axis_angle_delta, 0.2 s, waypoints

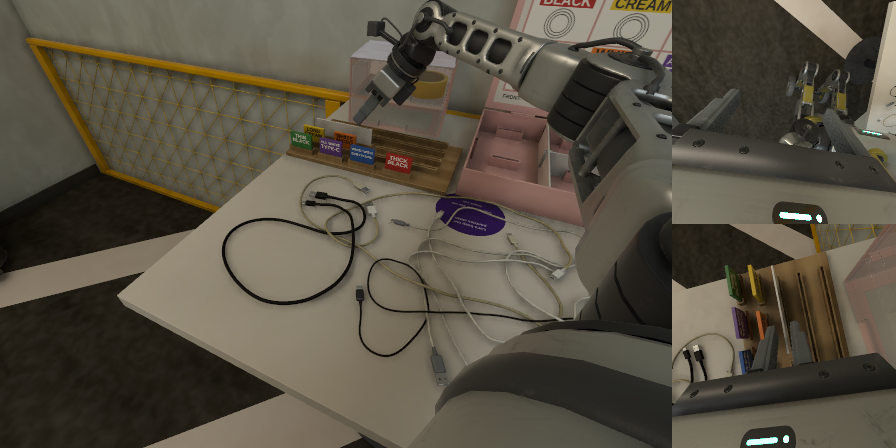R 569 -513 85, 53 23 -82, 41 -91 0, 18. L 233 330 412, 0 0 -100, 0 -100 0, 110. Base. Head -40 42. Camera 104 -54 364, 57 -48 -67, -64 -77 0

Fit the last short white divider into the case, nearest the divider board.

right position: -0.2 0.1 -1.7
base: 0.0 0.0 0.0
